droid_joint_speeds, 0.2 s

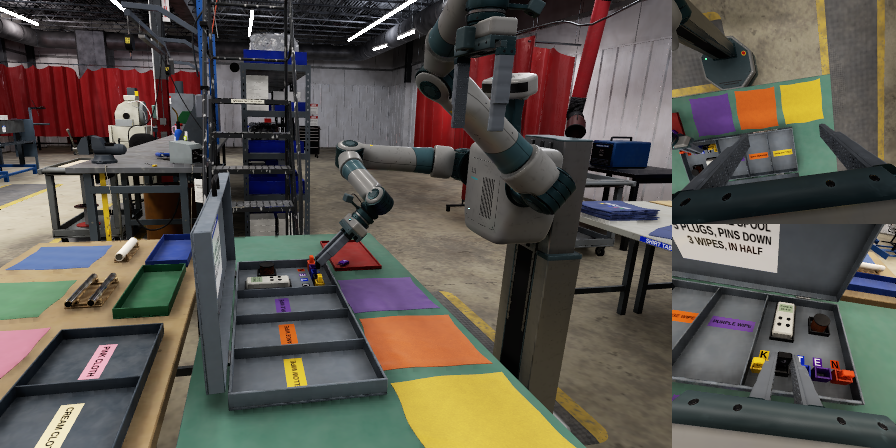R joints 94 17 -108 118 -139 85 111, 649 13 93, 71 0 -71, 0 -100 0, 24. L joints 130 -6 74 76 53 114 96, 459 562 526, 0 0 -100, 0 100 0, 128. Torso joints 659. Base. Camera 862 1320 537, -19 -95 -24, -98 19 2

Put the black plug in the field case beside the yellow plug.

[-0.02, 0.00, -0.01, -0.01, -0.02, -0.01, 0.00, 0.85, 0.00, 0.00, 0.00, 0.00, 0.00, 0.00, 0.00, 0.00, 0.000, 0.000, 0.000, 0.00]
